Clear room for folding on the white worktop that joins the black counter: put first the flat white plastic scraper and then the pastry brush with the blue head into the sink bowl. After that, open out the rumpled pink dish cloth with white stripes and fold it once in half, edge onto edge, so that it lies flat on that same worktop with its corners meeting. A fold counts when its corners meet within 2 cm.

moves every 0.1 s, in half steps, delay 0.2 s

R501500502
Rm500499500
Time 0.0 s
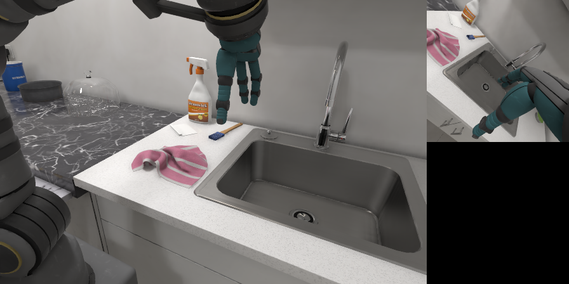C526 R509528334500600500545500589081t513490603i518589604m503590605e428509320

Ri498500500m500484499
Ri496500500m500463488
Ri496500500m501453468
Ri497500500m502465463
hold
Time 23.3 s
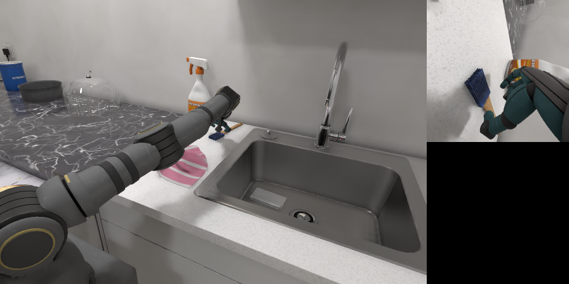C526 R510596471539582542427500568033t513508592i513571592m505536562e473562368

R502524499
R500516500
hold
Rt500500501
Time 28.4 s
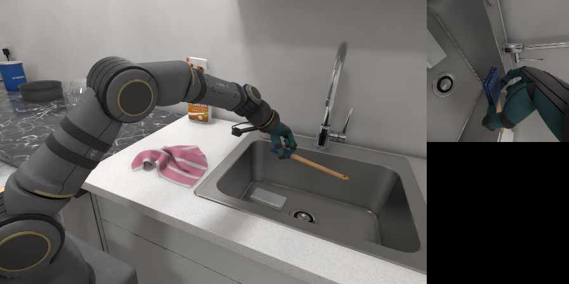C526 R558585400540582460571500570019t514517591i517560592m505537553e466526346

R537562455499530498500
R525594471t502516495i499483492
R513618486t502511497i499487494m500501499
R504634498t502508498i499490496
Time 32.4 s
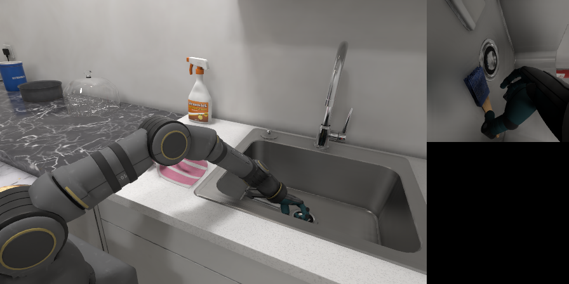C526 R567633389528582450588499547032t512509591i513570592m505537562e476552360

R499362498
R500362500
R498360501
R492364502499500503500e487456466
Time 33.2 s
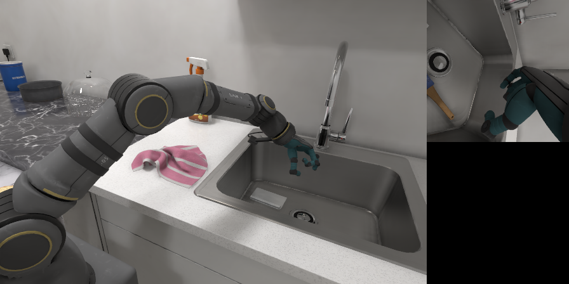C526 R564589390527583451587500548032t512509591i513570592m505537562e471533351

R377470546519474522500
R373480547520474521500
R371484547518474520500
R372486548518474520500
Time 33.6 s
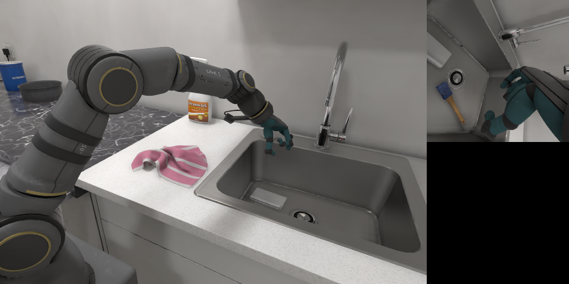C526 R545580397524589463580503560032t512509591i513570592m505537562e461522344

R372486548519474522500
R373486547519476522500
R373486547519476522500
R373486547519476522500
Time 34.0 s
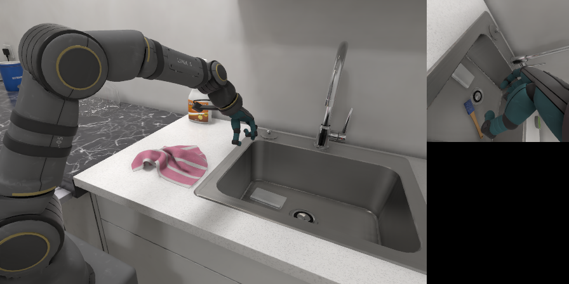C526 R523577406519595476569504572032t512509591i513570592m505537562e451515337

R373486547519474522500
R376486548520476521500
R382488547518476520500
R393490542517480518500
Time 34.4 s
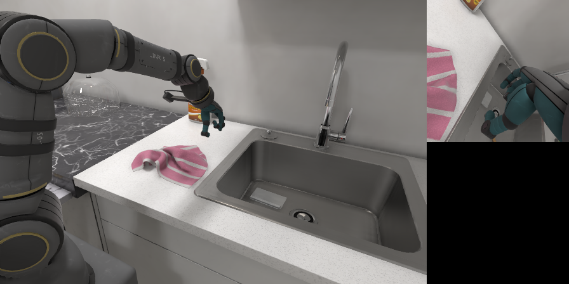C526 R500575415510599489557503582032t512509591i513570592m505537562e442511333

R419492532512484514500
R446494522507488510500
R474496511
R489498506502498504500
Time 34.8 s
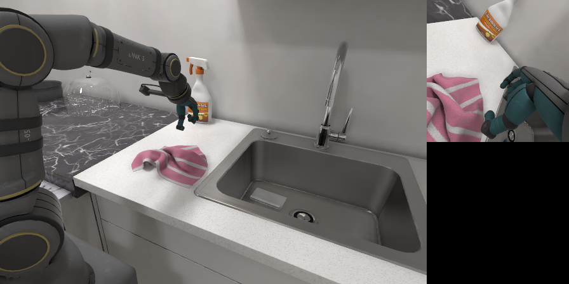C526 R482573422501600499546500589032t512509591i513570592m505537562e436510330

hold
hold
hold
hold
hold
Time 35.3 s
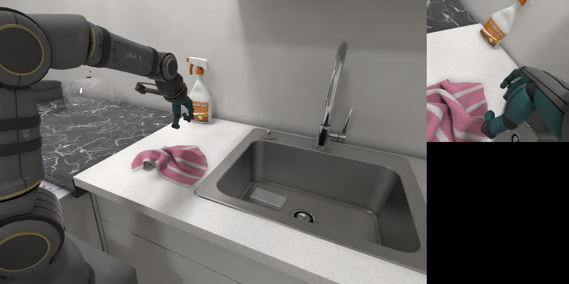C526 R480573423500600500545500589032t512509591i513570592m505537562e435510330

R504500500
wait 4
Rt500500501i500501502m500500501
Rt501497506i500505508m499501510
Rt502491511i502512512m499508527
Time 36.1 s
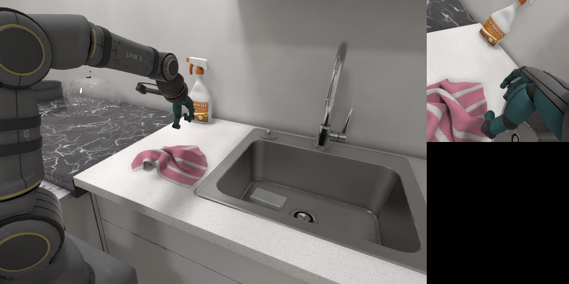C526 R480573423500600500545500589032t512509591i513570592m505537562e436510330

Rt501485511i503515510m498532539
Rt499485506i504510505m499550531
Rt501490502i502503501m499544515
Rt499495500i502502500m500524502
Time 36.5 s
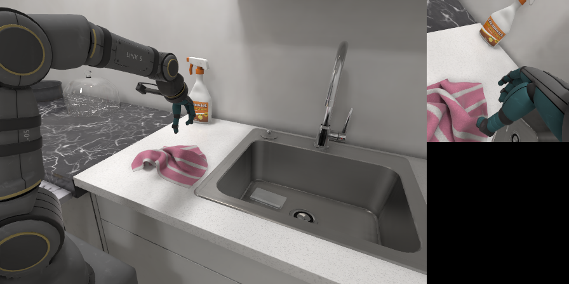C526 R480573423500600500545500589061t514497603i515586604m504554598e436510330

Rm500509499
hold
hold
hold
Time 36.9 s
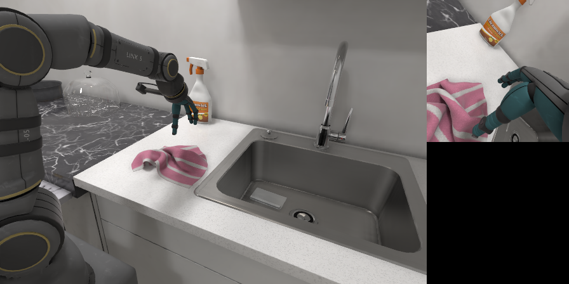C526 R480573423500600500545500589081t513490603i517589604m504589605e436510330

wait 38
R490510510t500507501i500495501m500497500
R475524520t500513501i500489501m500491500
R452542537502500499500t500515501i500486501m500488500
R437556547t500513500i500488500m500488500
R429570554t500512500i500489500m500488500
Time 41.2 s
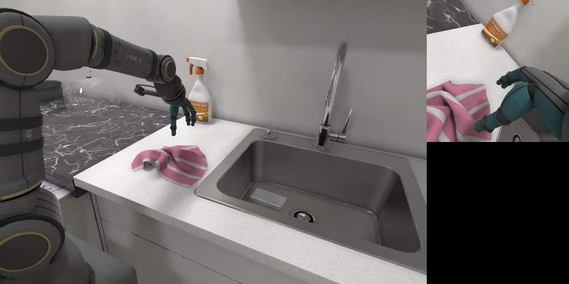C526 R478575425500600500545500589071t513499604i517580606m504583605e436510331

R433576552504500498500t500507500i500489500m500488500
R450580538t500507500i500496500m500489500
R469578523t500505500i500495500m500495500
R487564509m500496500
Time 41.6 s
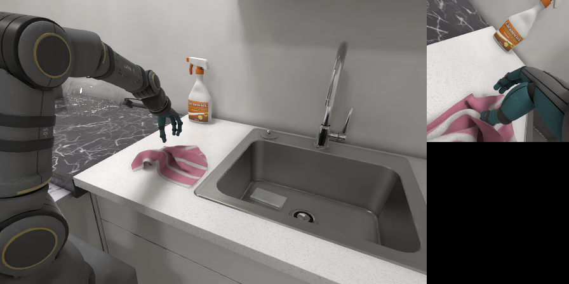C526 R466587434501600501546499589043t513511605i517566606m504568605e439512337

R496548502501498502500t500503500i500496500m500499500
R500526500t501511498i500491498m500495499
R502512499t500501500i501500500m500499500
Rt500498500
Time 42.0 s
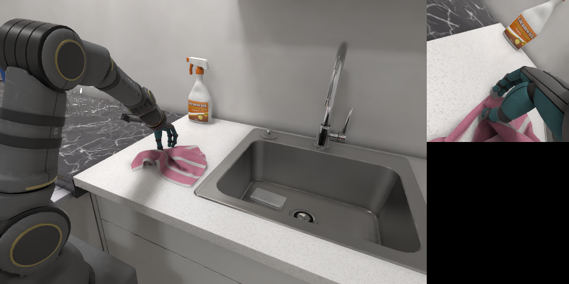C526 R463598436501600502545498589034t513516604i517562606m504563605e441514342

Rt499494501i500504501
hold
Rt500499501i500497500m500499500
Rt500504500i500494500m500495500
Rt500505500i500494500
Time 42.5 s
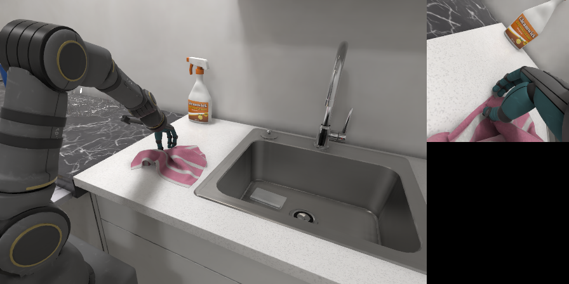C526 R463598436501600502545498589032t513517604i518562606m504562605e441514343

Rt500505500i500494500m500495500
Rt500505500i500494500m500495500
Rt500504500i500494500m500495500
Rt500504500i500493500m500495500
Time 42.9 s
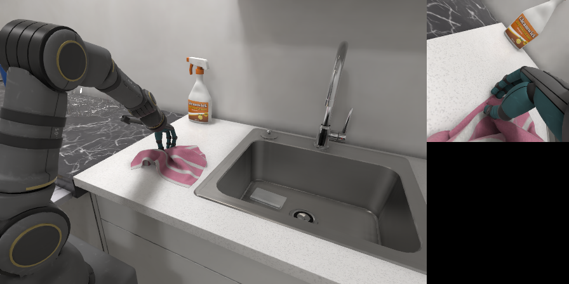C526 R463598436501600502545498589022t513522605i518555606m504557605e441514343

Rt500504500i500493500m500495500
Rt500505500i500493499m500495500
Rt500505500i500493499m500495500
Rt500506500i500494499m500495500
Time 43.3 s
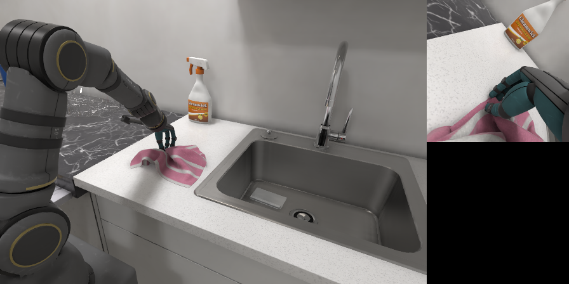C526 R463598436501600502545498589011t512525605i518547606m504551605e441514343

Rt500506500i500495499m500495500
Rt500506500i500495499m500494500
Rm500494500
Rt501502499m500494499
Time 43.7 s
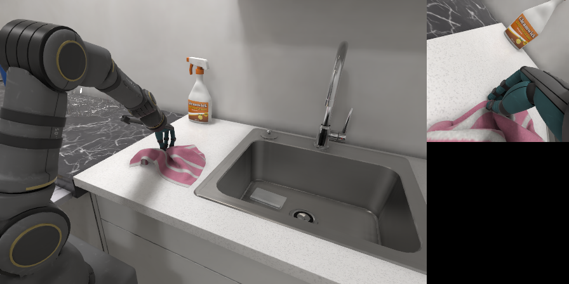C526 R463598436501600502545498589002t512529605i518542605m504546606e441514343

Rt501508498i499496499m500497499
Rt502517495i498492497m500496497
Rt503524492i498488494m500494496
Rt503525490i498485493m501493496
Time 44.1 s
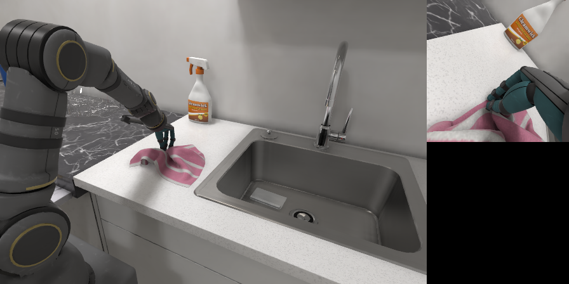C526 R463598436501600502545498589000t512529606i518540605m503542606e441514343

hold
hold
hold
hold
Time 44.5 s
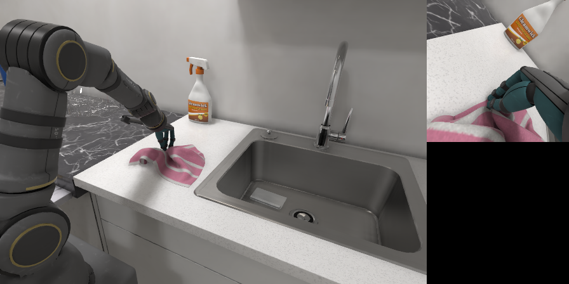C526 R463598436501600502545498589000t512532605i517536603m504543606e441514343

Ri499491495
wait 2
R504482503
R506460503
R509430509
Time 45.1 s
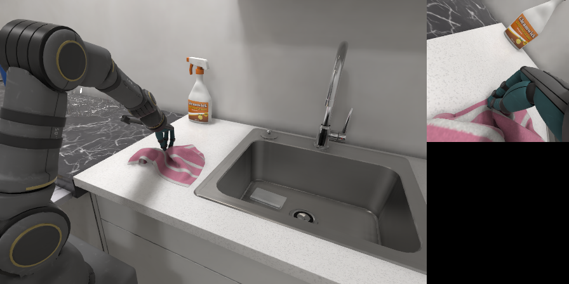C526 R463598436501600502545498589000t512532605i517536603m505543606e441514343

R512410510500502500500
R516402517500508500500
R521404523500518500500
R527412529500538500500
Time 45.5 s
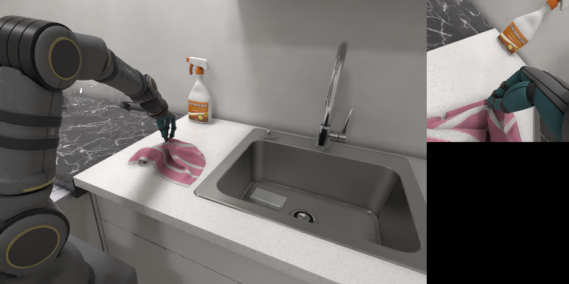C526 R465586437501600502545498589000t511533605i517536603m505543606e441513340

R531420533500556500500e512514535
R536424537500568500500
R541428539500570500500
R538438537499560498500
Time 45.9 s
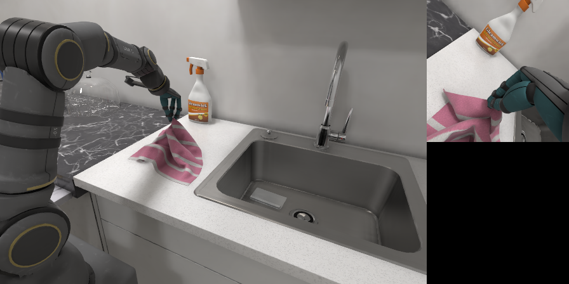C526 R469571442501600501565499576000t511533605i517536603m505543606e441513342

R529454528499544498500
R516472517499526498500
R508486507502512499500
hold
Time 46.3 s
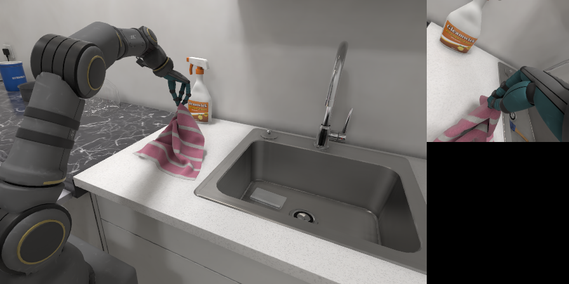C526 R475561448501600500587499550000t511533605i517536603m505544606e443519353

hold
hold
hold
hold
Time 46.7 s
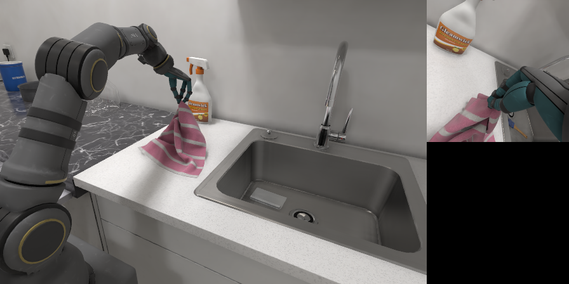C526 R476560448501600501588498547000t511533605i517536603m505544606e443521355

hold
hold
hold
hold
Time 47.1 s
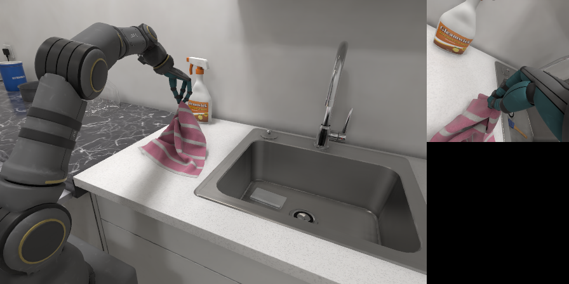C526 R476560448502600501588498547000t511533605i517536603m505544606e443521355

hold
hold
hold
hold
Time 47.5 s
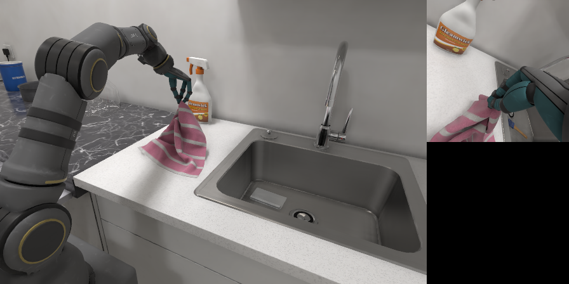C526 R476560448502600501588498547000t511533605i517536603m505544606e443521355

hold
hold
hold
hold
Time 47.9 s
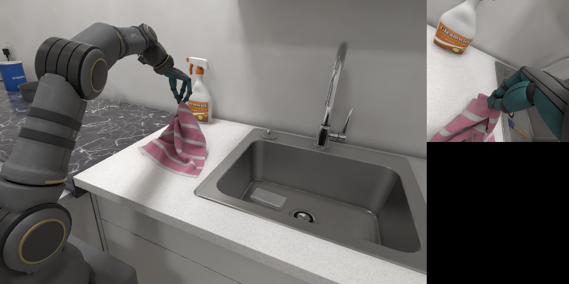C526 R476560448502600501588498547000t511533605i517536603m505544606e443521355

hold
hold
R498516492
R495532482
R492550472
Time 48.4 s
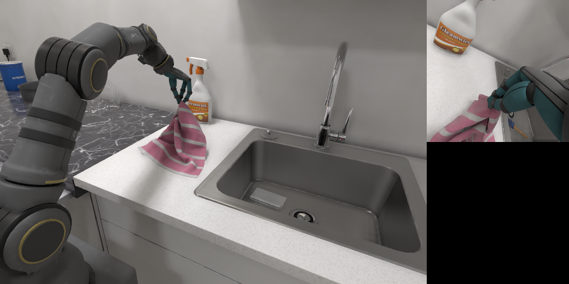C526 R476560448502600501588498547000t511533605i517536603m505544606e443521355

R489560467
R487564464
R488564461
R488562461
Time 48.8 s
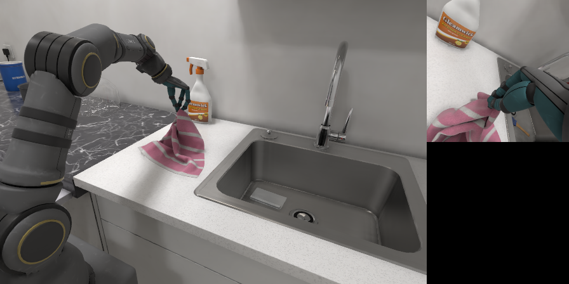C526 R474568445502600501588498547000t511533605i517536603m505544606e442518351

R489558463
R489556463
R488554461
R488554461
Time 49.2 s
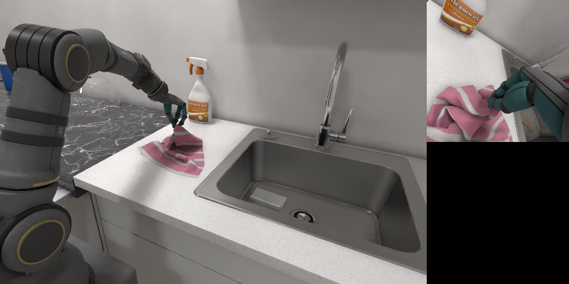C526 R472579438502600501588498547000t511533605i517536603m505544606e440515347

R488552461
R489546467
R490538473
R495524482
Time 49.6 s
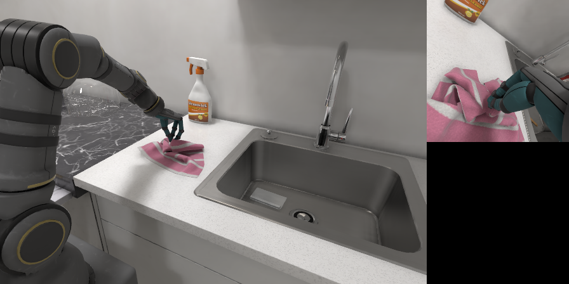C526 R469588431502600501588498547000t511533605i517536603m505544606e438513343

hold
hold
hold
Ri499491495
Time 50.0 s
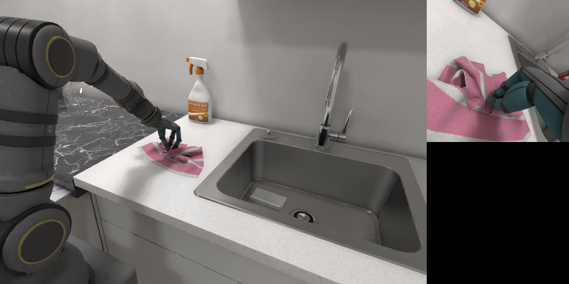C526 R468593428502600501588498547000t511533605i517536603m505544606e437513342

Rt503513495i500499499m499497498
Rt502497498i501513502m499509499
Rt502486500i501523502m499513499
Rt502483500i501518502m500512499
Rt501487501i500514501m500511500
Rt500495500m500506500
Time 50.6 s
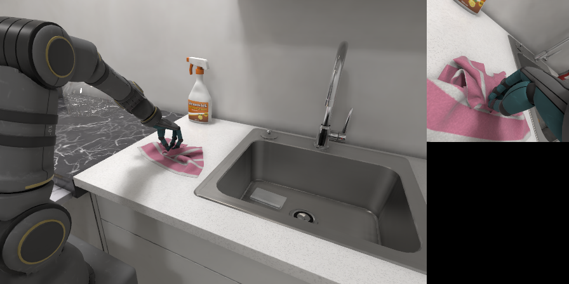C526 R468593428502600501588498547006t512530604i518546605m504551605e437513342

hold
hold
hold
R500498500
R500482500
